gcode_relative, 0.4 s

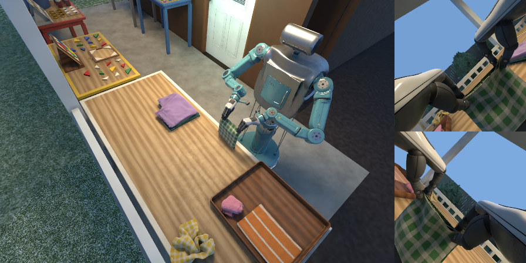R 534 -61 974, 53 15 -83, 80 23 55, 0, tips 14 32 124, 19 46 124, 5 48 125. L 532 70 975, 54 -15 -83, -80 21 -56, 0, tips 16 -36 126, 17 -51 125, 5 -46 125. Base. Camera 1276 557 1970, -41 -49 -77, -80 60 4

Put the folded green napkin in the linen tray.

T1 G91 G1 X31.6 Y33.9 Z45.1 A-0.9 B2.0 C0.1 S0.0
T2 G91 G1 X34.1 Y34.1 Z43.7 A0.9 B2.1 C-0.1 S0.0
